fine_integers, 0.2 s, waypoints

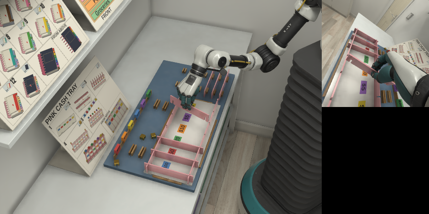R 558 -254 135, 10 3 -99, 93 35 10, 0, tips 15 39 124, 23 53 125, 7 53 125, -10 42 56, -22 42 51. Base. Camera 1239 682 1261, -36 -62 -70, -85 52 -2
55754,-25448,13471,17569,25262,1235,0,1484,3915,12382,2345,5342,12509,685,5314,12507,-1048,4248,5603,-2193,4156,5064,0,0,0

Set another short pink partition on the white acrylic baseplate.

58521,-22910,13232,15582,26625,1300,0,1588,5340,11869,2204,4707,12268,581,4573,12197,-1070,4269,5590,-2115,4072,5108,-8,-15,4
